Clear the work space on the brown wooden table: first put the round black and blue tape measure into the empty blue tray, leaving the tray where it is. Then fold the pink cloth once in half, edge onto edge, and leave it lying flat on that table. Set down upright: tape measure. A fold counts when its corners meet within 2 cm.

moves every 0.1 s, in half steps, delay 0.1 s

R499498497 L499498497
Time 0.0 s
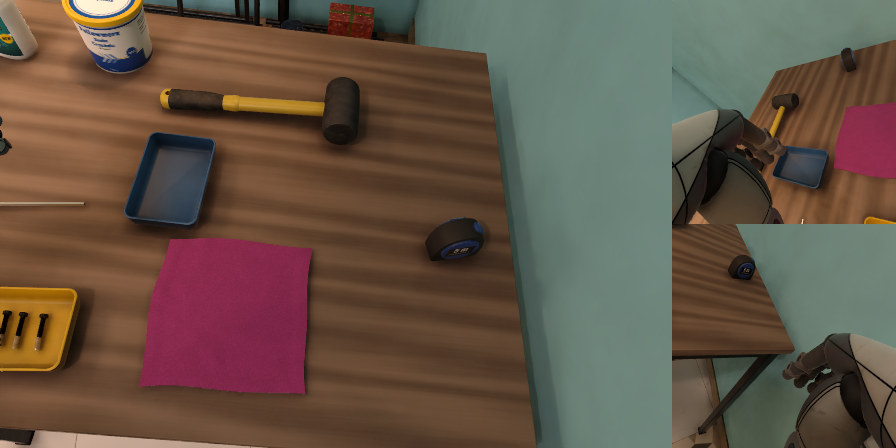C562 R516620213500600500575500566104t509490633i525612635m507613635r489613631e500627132 L423588304501600499425500434104t509510633i525388635m506387635r489387631e336565239

L510498498500498500500t501496501i500504501m500504500r500504500
L527500500501494498500t501493501i500507501m500507500r500507500
L544500502499490497500t501495500i500507500m500505500r500505500
L552500504499488497500t501496500m500505500r500505500
L560502506499486497500t501497500i500503500m500505500r500505500
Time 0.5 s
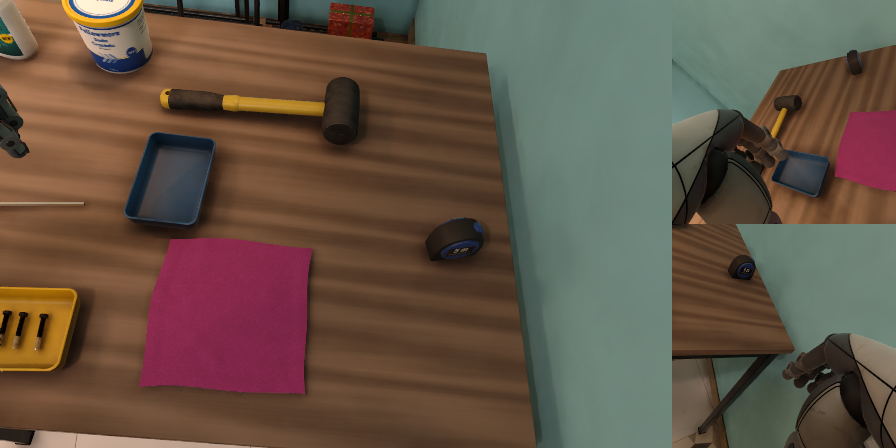C562 R516620213500600500575500566104t509490633i525612635m507613635r489613631e499627132 L430589305502600499428500430093t510504634i525395636m506393635r489393631e338565243

L566504507499486497500t500495501m500502500
L572506508499484497500t501481501i500510501m500505500
L577508508500482496500t500499500i500501500m500501500
L583510509500480496500t500492500i500505500m500504500
L587510510500480496500t499509499i500496499m500499500
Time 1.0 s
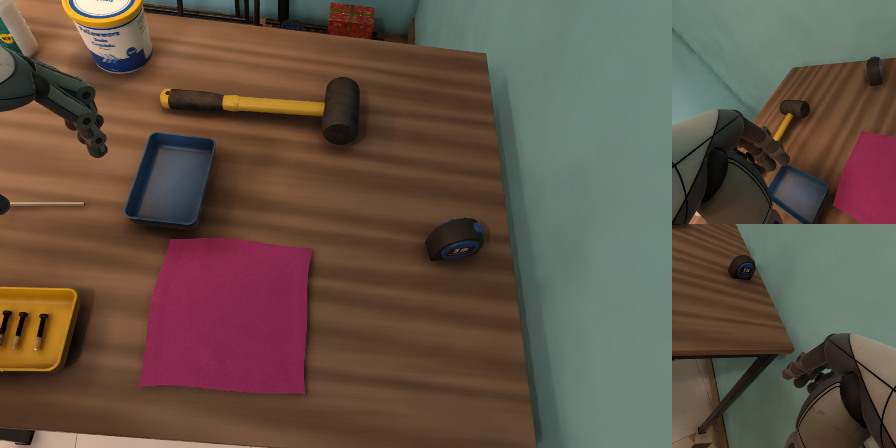C562 R516620213500600500575500566104t509490633i525612635m507613635r489613631e499627132 L451592308504600498441501419079t511494635i525401636m506399635r489397631e352565261

L593512511500478496500
L597516511499476493500e596546553
L600518510499476493500
L603520510499476493500
L605520510498476495500
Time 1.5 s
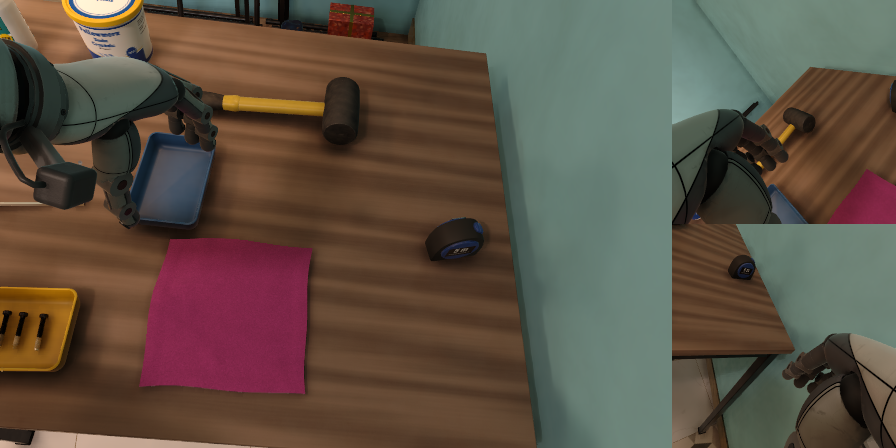C562 R516620213500600500575500566104t509490633i525612635m507613635r489613631e499627132 L474596312508600498458501409085t510500634i525399635m506398635r489397631e372572273

L606522511498476495500
L608522512498476495500
L606524511501474494500
L605526510501474494500
L601526509498476495500
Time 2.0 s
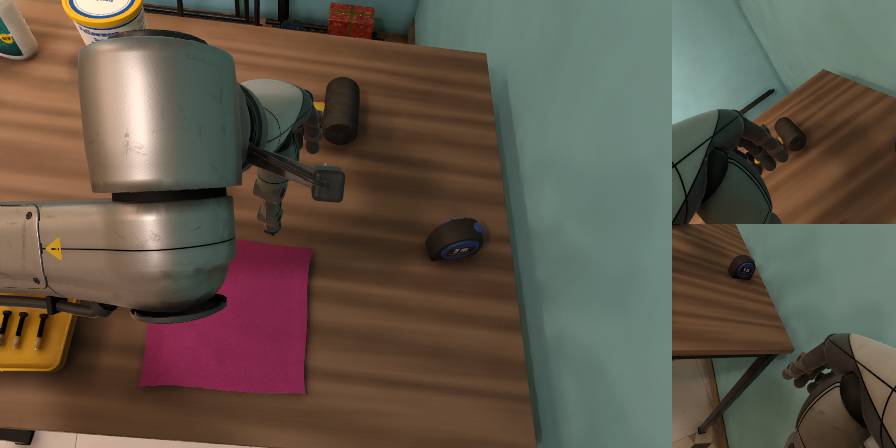C562 R516620213500600500575500566104t509490633i525612635m507613635r489613631e499627132 L502602316513599498480501402086t510500634i525399635m506398635r489397631e404583279

L600526510498476495500
L597528511500478496500
L593530511503480495500e598504487
L588530511503482495500
L582530510500484496500
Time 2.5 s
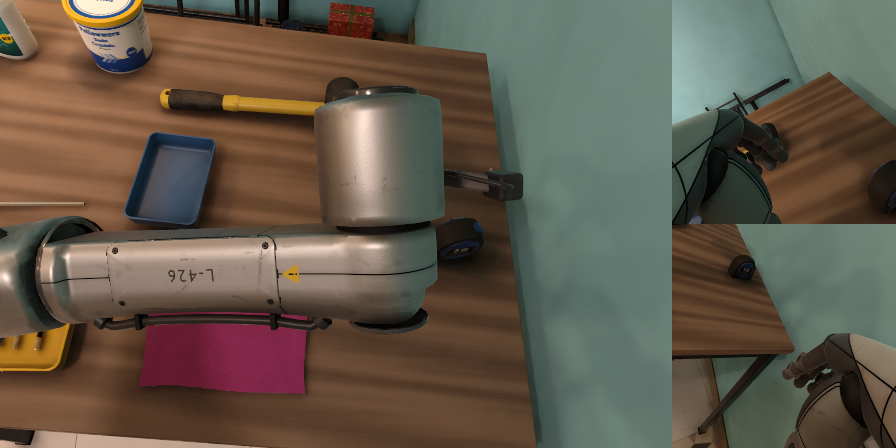C562 R516620213500600500575500566104t509490633i525612635m507613635r489613631e499627132 L528610320517599500500500400086t510500634i525399635m506398635r489397631e433587277

L577532508500486496500
L572532505502486496500
L565530504502486496500
L558528505502488496500
L551526506502490496500
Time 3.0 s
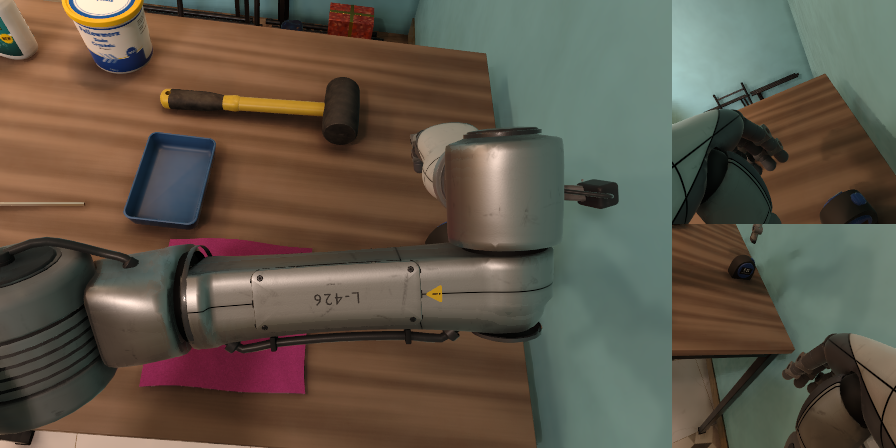C562 R516620213500600500575500566104t509490633i525612635m507613635r489613631e499627132 L547617323519598503513500401086t510500634i525399635m506398635r489397631e455586272

L545522505502492496500
L540520505502492496500
L526516502
L510508498499498497500
hold
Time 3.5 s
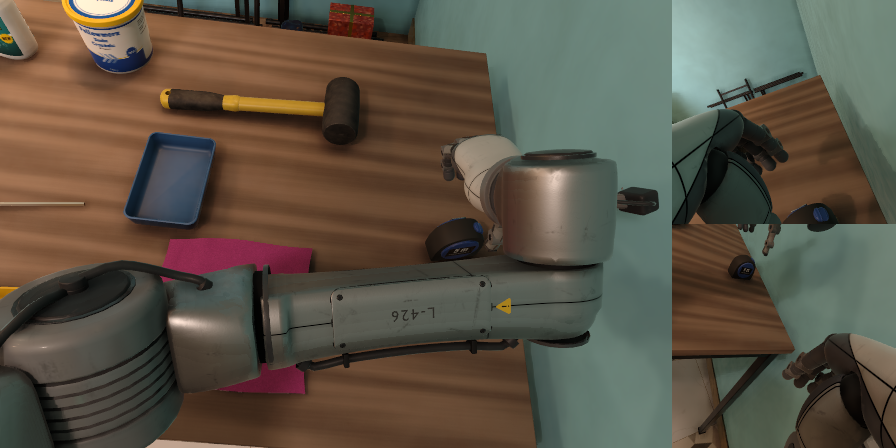C562 R516620213500600500575500566104t509490633i525612635m507613635r489613631e499627132 L558623325521598505519501402086t510500634i525399635m506398635r489397631e468582266

hold
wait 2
L500498496
hold
hold
L498498495t500501500i500501500
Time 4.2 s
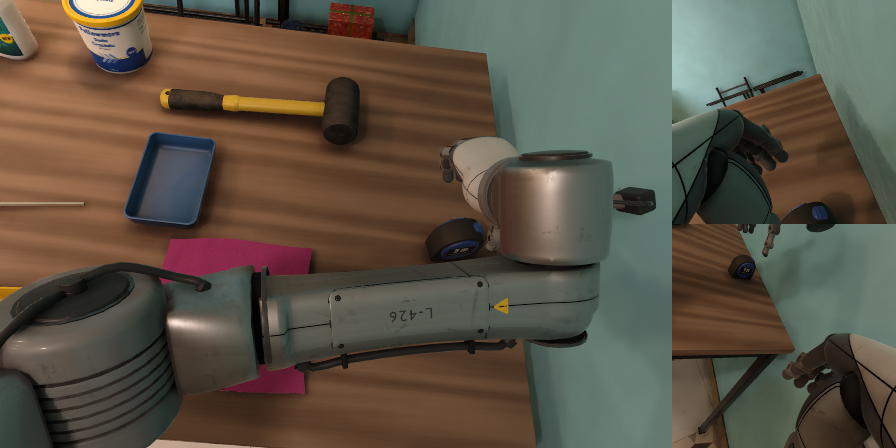C562 R516620213500600500575500566104t509490633i525612635m507613635r489613631e499627132 L558623325521598504520500402086t510500634i525399635m506398635r489397631e468583266

L500508496t500498500i500505500m500504500r500504500
L499518497t501497500i500506500m500505500r500505500e505498498
L499528497i500506500m500505500r500505500
L500534500t501497500m500505500r500505500
L498542499t501497500
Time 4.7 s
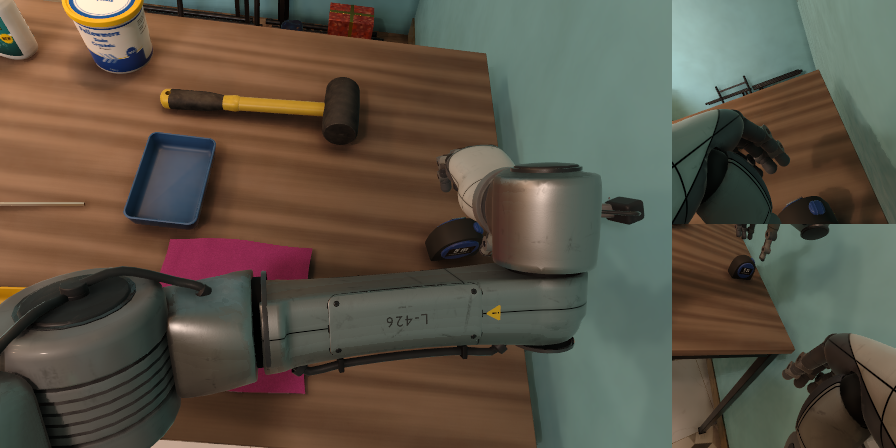C562 R516620213500600500575500566104t509490633i525612635m507613635r489613631e499627132 L558628325521598504520500402077t511497634i525405635m506403635r489402631e468583266

L499542497t501496500
L499542497t501496500
L498540499t500494500i500504500m500502500
L498534499t500500499i500501500m500501500
L496524498t500500499
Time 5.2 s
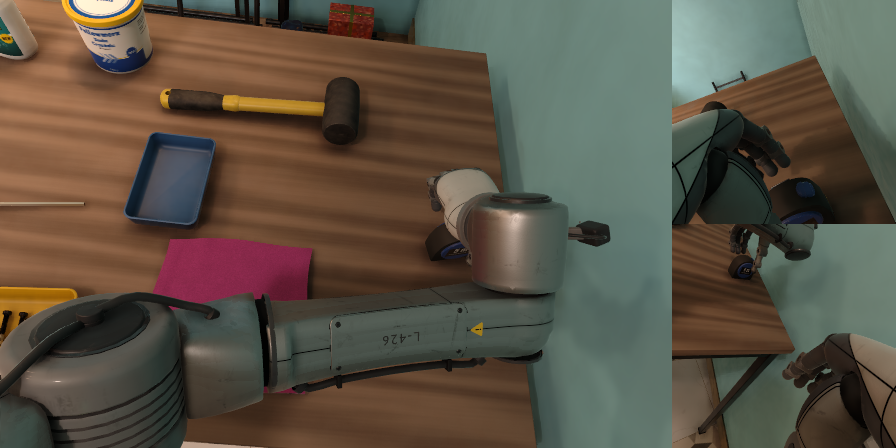C562 R516620213500600500575500566104t509490633i525612635m507613635r489613631e499627132 L558640325521598504519500402068t512491634i525408635m506407635r489405631e469586262

L497512496t500501500i500498500m500499500
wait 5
L499496497
hold
hold
L498496499t501496500i500504500m500503500r500504500
Lt501495500i500506500m500505500r500505500
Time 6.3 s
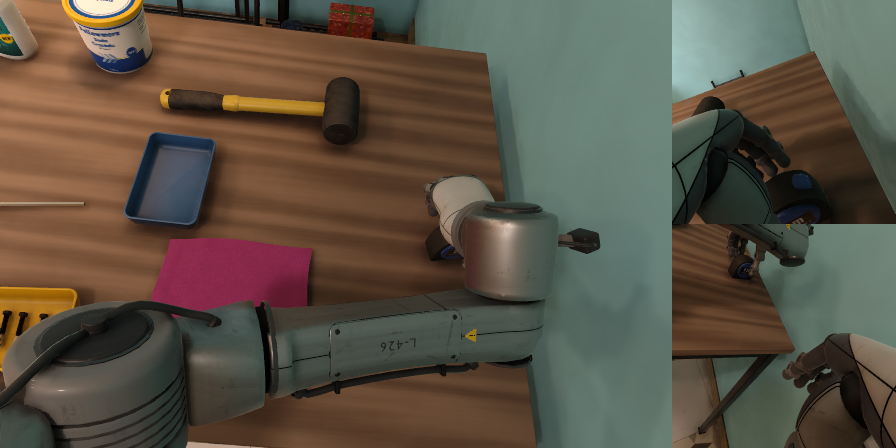C562 R516620213500600500575500566104t509490633i525612635m507613635r489613631e499627132 L558642325521598504519500402069t512491634i525406635m506406635r489405631e470587261

L499496497m500505500r500505500
Lt501495500i500505500m500505500r500505500
Li500505500m500505500r500505500
Lt501496500i500505500m500505500r500505500
Lt501496500i500505500m500505500r500505500
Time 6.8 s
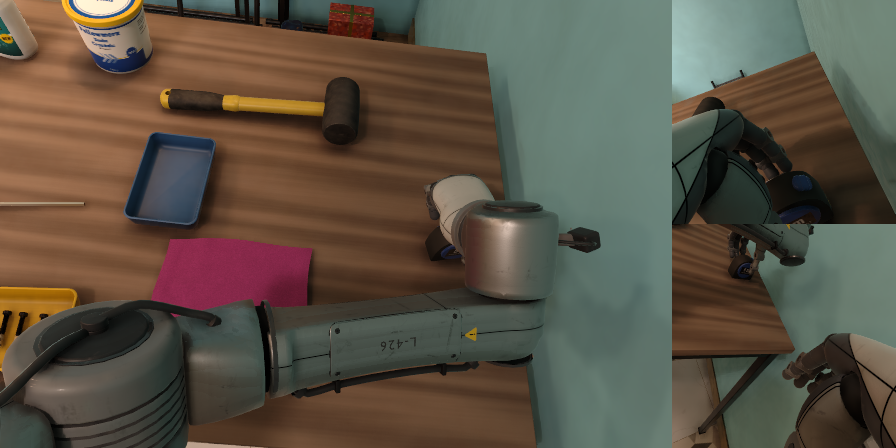C562 R516620213500600500575500566104t509490633i525612635m507613635r489613631e499627132 L558642325521598504519500402054t513484634i525415635m506414635r489414631e470587261

Lt501496500i500505500m500505500r500505500
Lt501496500i500505500m500505500r500505500
Lt501497500i500505500m500505500r500505500
Lt501496500i500504500m500505500r500505500
Li500504500m500505500r500505500
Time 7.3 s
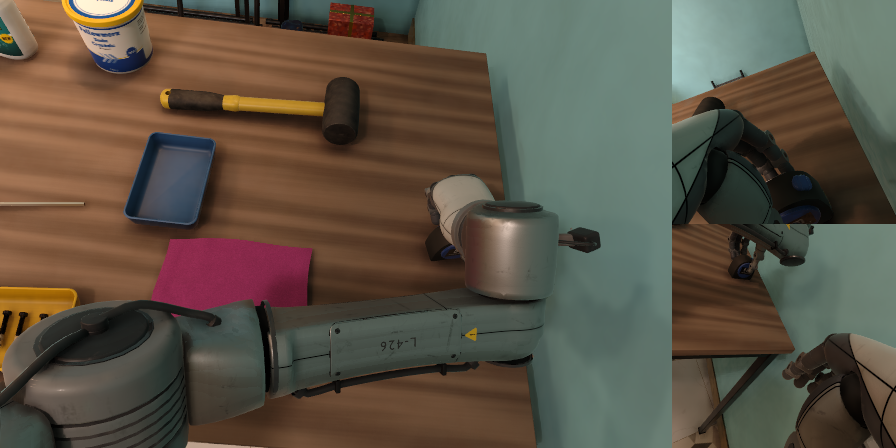C562 R516620213500600500575500566104t509490633i525612635m507613635r489613631e499627132 L558642325521598504519500402042t514479634i525422635m506421635r489421631e470587261

Lt501496500i500504500m500505500r500505500
Lt501497500i500504500m500505500r500505500
Lt501496500i500504500m500505500r500505500
Li500505500m500501500r500505500
Lt500501500i500505500m500499500r500505500
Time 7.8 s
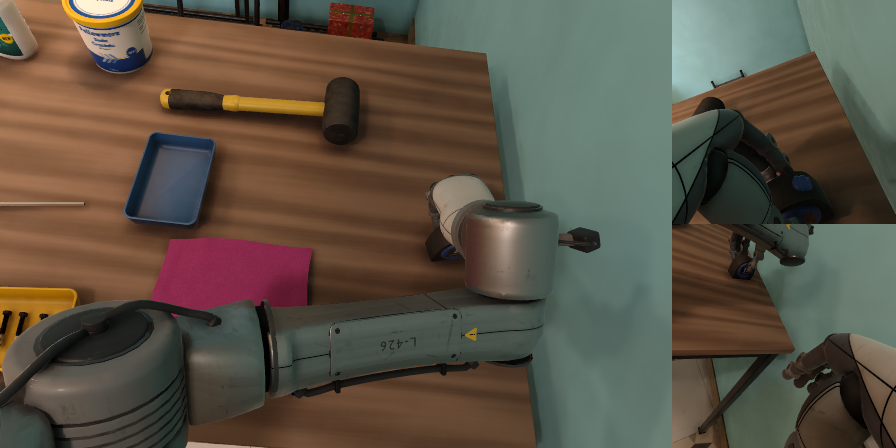C562 R516620213500600500575500566104t509490633i525612635m507613635r489613631e499627132 L558642325521598504519500402031t514475634i525428635m506428636r489428631e470587261

Lt500495499i500502499m500502499r500501500
Lt501483496i499507497m500506498r500503499
Lt503472492i499511496m500509497r500504499
Lt503471491i498514495
Lt503472491m500508497
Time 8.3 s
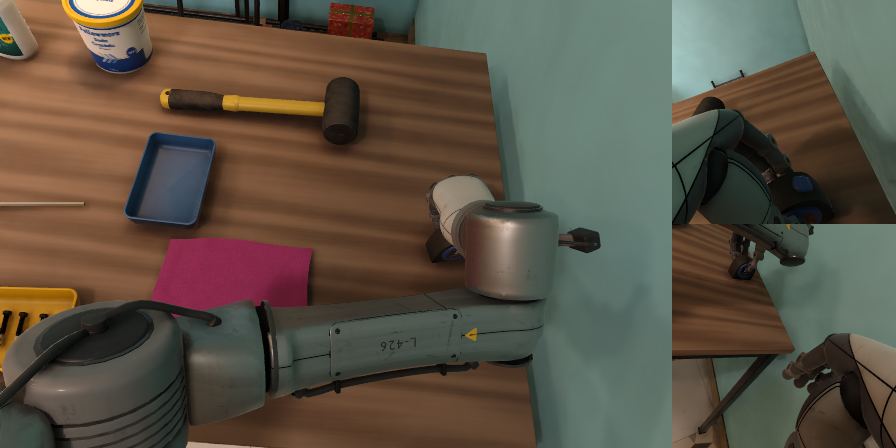C562 R516620213500600500575500566104t509490633i525612635m507613635r489613631e499627132 L558642325521598504519500402027t515473634i525430635m506430635r489430632e470587261

Lt502472491r500505498
Lt502473491
Lt502473491
L499492497t502473491r500504499
L499484497t502473491
L499474497t502473491
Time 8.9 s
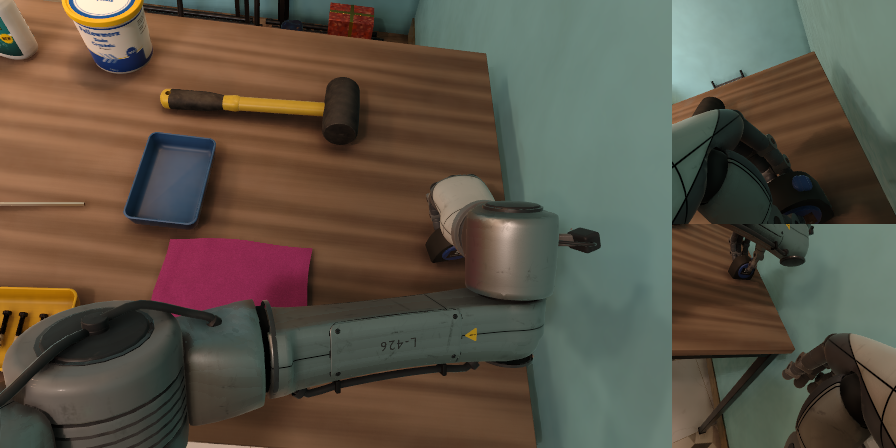C562 R516620213500600500575500566104t509490633i525612635m507613635r489613631e499627132 L558642325521598504519500402027t515473634i524430635m506430635r489430631e470587261

L496468498502502501500t502473491
L495464497t502473491m500509497
L495464497500502500500t502473492e495488515
L496464498500504500500t502473492
L493466501t502473491r500505498
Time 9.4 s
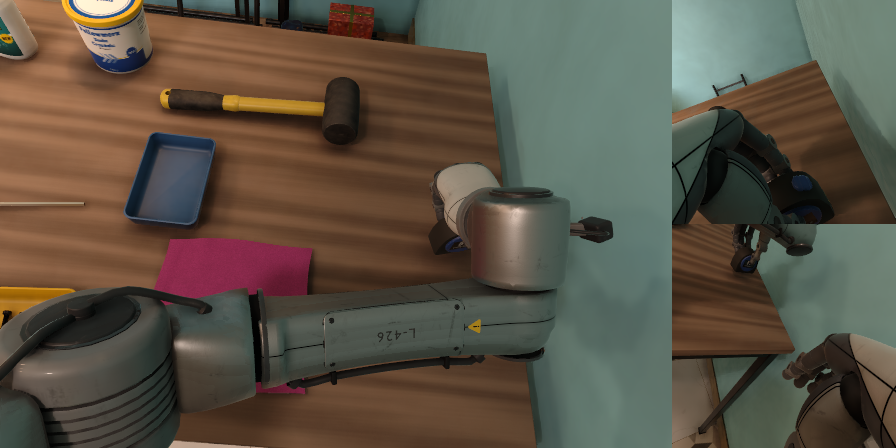C562 R516620213500600500575500566104t509490633i525612635m507613635r489613631e499627132 L557635325521598504518500402027t515473634i524430635m507430635r489430632e467586264

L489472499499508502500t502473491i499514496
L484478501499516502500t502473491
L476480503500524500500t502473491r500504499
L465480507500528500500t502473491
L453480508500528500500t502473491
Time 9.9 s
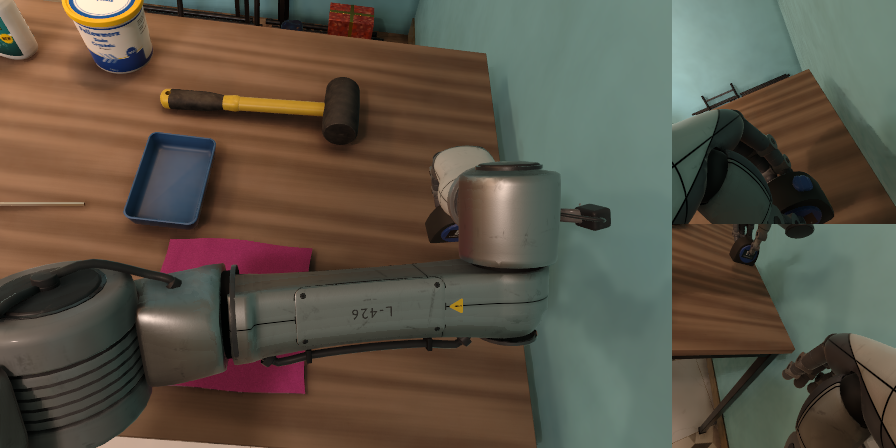C562 R516620213500600500575500566104t509490633i525612635m507613635r489613631e499627132 L553629326521598502504501400027t515473634i524430635m507430635r489430631e457586270

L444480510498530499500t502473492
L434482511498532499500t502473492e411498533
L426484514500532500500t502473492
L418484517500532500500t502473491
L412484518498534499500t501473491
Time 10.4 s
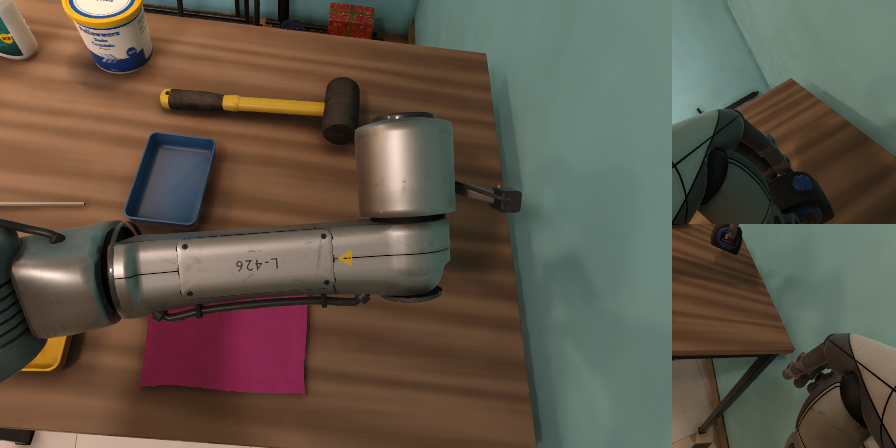C562 R516620213500600500575500566104t509490633i525612635m507613635r489613631e499627132 L538625329521598496480501402027t515473634i524430635m507430635r489430631e438587277

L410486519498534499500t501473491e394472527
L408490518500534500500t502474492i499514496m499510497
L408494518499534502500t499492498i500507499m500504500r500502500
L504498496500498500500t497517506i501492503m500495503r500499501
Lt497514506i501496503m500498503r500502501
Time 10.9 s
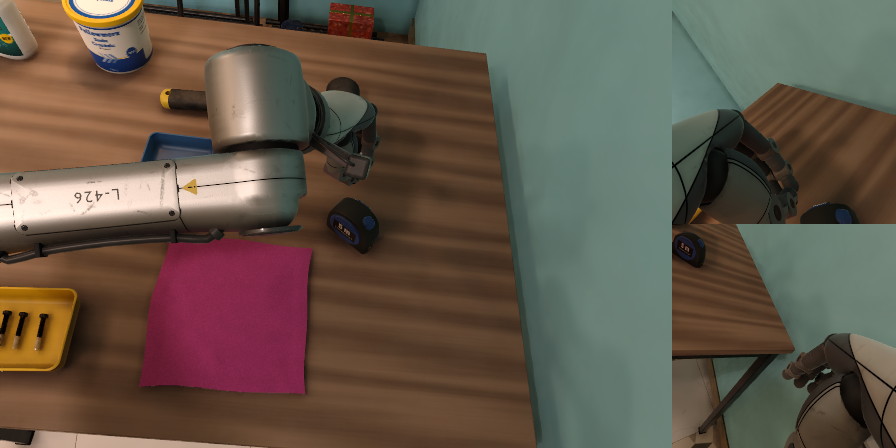C562 R516620213500600500575500566104t509490633i525612635m507613635r489613631e499627132 L515623334518598491451501413000t519451628i524441633m506440632r489435630e410580282

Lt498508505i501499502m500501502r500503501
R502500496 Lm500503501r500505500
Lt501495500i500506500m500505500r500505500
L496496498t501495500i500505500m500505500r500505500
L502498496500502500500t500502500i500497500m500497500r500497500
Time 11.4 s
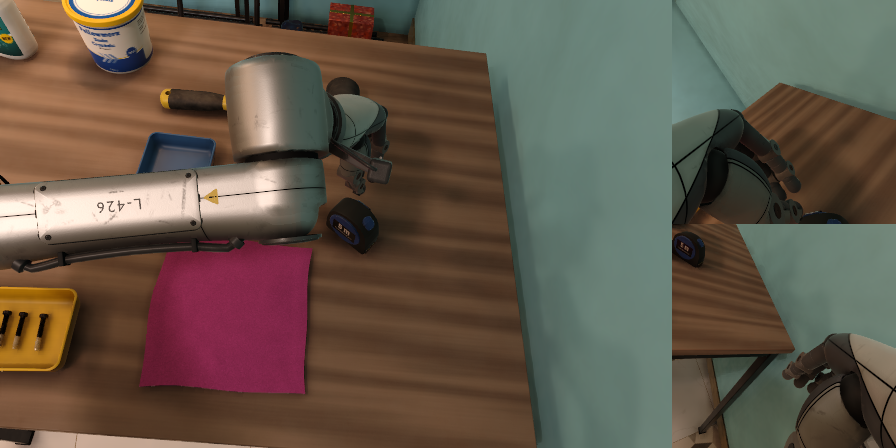C562 R516620213500600500575500566104t509490633i525612635m507613635r489613631e499627132 L520623333519598492457501410004t517460634i525440636m506441635r489440631e416583281

L504498493501504503500t499507500i500492500m500491500r500492500
L500500491503508504500t498511500i500488500m500487500r500488500
L498500490504512504500t498511500i500488500m500488500r500490500
L499502488504514506500t498511500i500488500m500489500r500489500
L500504487505516507500t498511500i500488500m500489500r500488500
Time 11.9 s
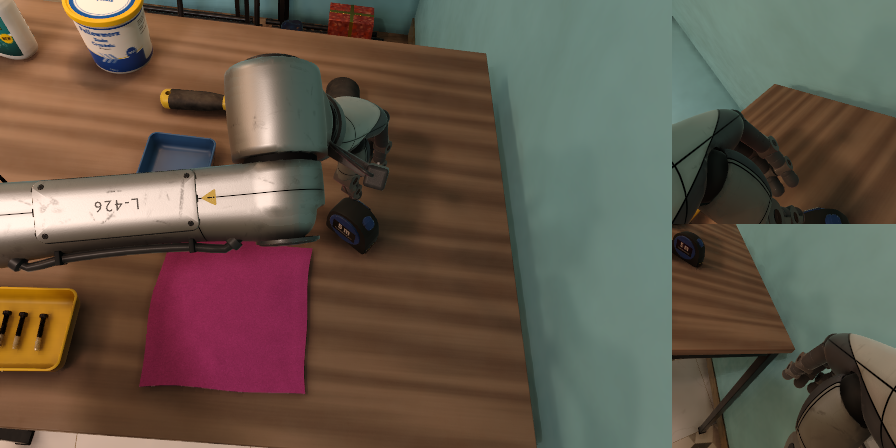C562 R516620213500600500575500566104t509490633i525612635m507613635r489613631e499627132 L520624332517598492452501412022t515469634i525431636m506430635r489430631e416582282

L500508487505516507500t498511500i500489500m500489500r500488500
L500512487504518509500t498511500i500489500m500488500r500488500
L501512489504518509500t498511500i500489500m500489500r500489500
L502514492505518507500t499509500m500492500r500492500
L501516494504516506500
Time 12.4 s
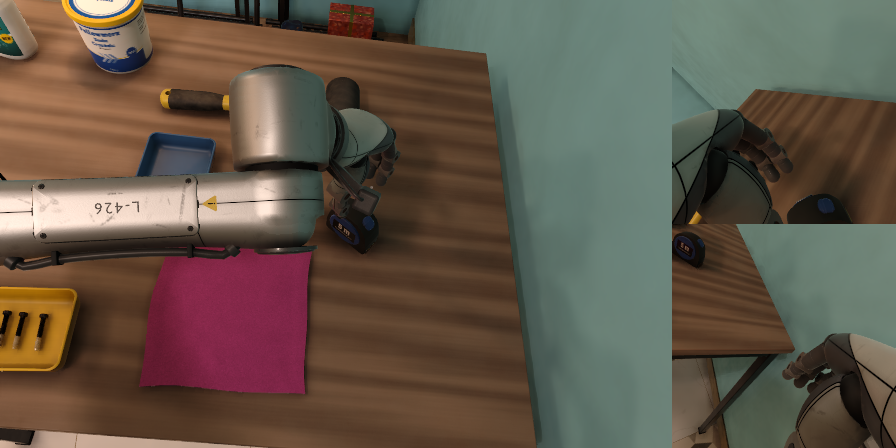C562 R516620213500600500575500566104t509490633i525612635m507613635r489613631e499627132 L520627329507600495438501422060t512487634i525411636m506411635r489410632e416580283

L500518496m500498500
L499522497
L499528497
L500530496
L499532497
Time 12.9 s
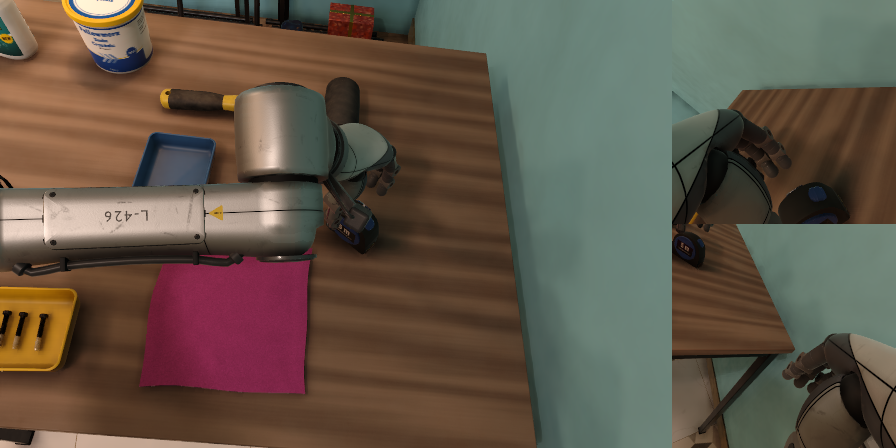C562 R516620213500600500575500566104t509490633i525612635m507613635r489613631e499627132 L520633329505600496434500425066t512491634i525409636m506408635r489408631e417582282

L499532497
L499532497
L499530497
L501526498e507506495
L501520498
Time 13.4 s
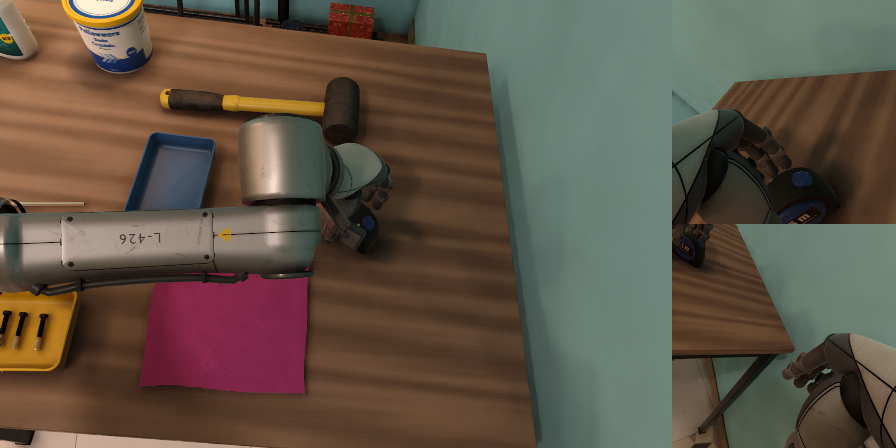C562 R516620213500600500575500566104t509490633i525612635m507613635r489613631e499627132 L520643329505600496434500425066t512491634i525409636m506408635r489408631e418586279

L501510498
hold
hold
Lt500501500
Lt500497500i500504500m500504500r500504500
Lt501496500i500505500m500505500r500505500
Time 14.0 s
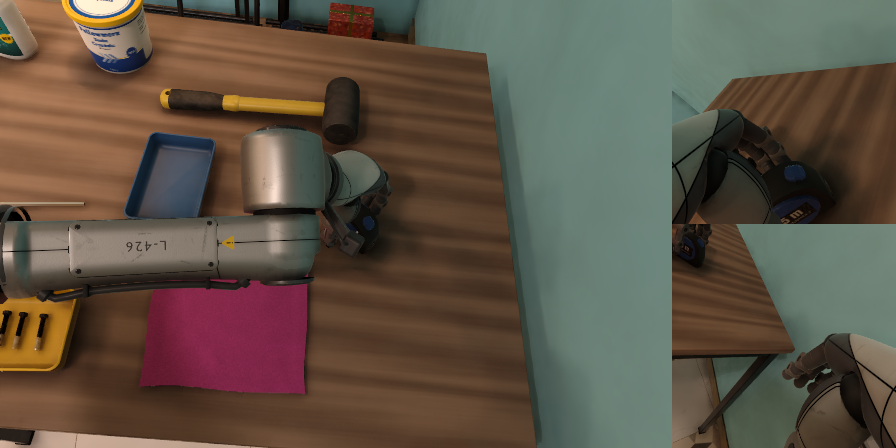C562 R516620213500600500575500566104t509490633i525612635m507613635r489613631e499627132 L520645329505600496434500425067t512491634i525409636m506408635r489408631e418586279

Lm500505500r500505500
Lt501497500i500505500m500505500r500505500
Lt501496500i500505500m500505500r500505500
Li500505500m500505500r500505500
Lt501496500i500506500m500505500r500505500
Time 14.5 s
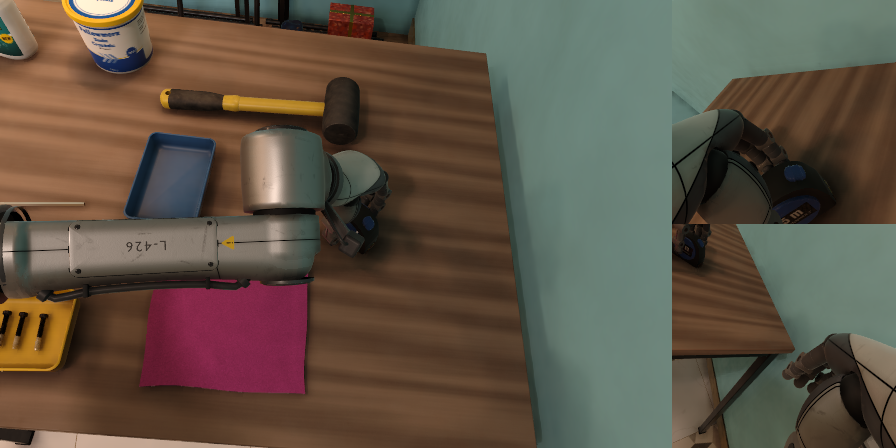C562 R516620213500600500575500566104t509490633i525612635m507613635r489613631e499627132 L520645329505600496434500425051t513484634i525417636m506417635r489417632e418586279

Lt501496500i500506500m500505500r500505500
Lt501496500i500506500m500505500r500505500
Lt501495500i500506500m500505500r500505500
Lt501495500i500506500m500505500r500505500
Lt501495500i500506500m500505500r500505500
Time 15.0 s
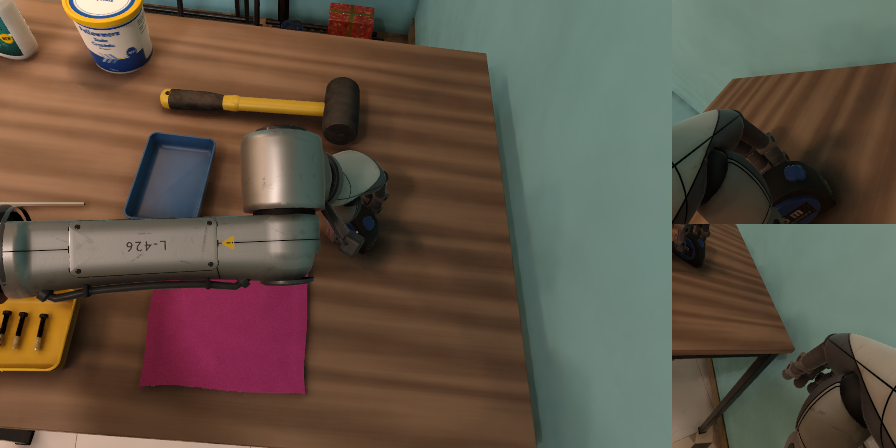C562 R516620213500600500575500566104t509490633i525612635m507613635r489613631e499627132 L520645329505600496434500425038t514479634i525425636m506424635r489424632e418586279

Lt501495500i499500500m500505500r500506500
Lt501495500m500505500r500505500
Lt501495500m500505500r500506500
Lt501491498i500508498m500502499r500502499
Lt502475493i499517496m500506497r500504499
